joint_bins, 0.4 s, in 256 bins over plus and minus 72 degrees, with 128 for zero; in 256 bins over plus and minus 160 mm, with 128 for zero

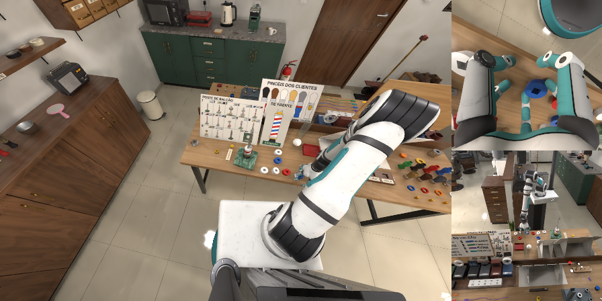R joints 41 45 118 -3 17 -91, 386 -285 16, -1 -1 -100, 60 80 -2, 72, tips 0 -43 146, 39 -12 145, 28 34 146, -28 34 146, -39 -13 145. Torso joints 755. Base. Camera 12 187 888, 54 2 -84, 3 -100 0

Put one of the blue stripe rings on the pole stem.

128 126 129 128 129 128 116 128 124 129 135 125 130 132 133 130 124 134 130 121 125 130 128 128 128 128
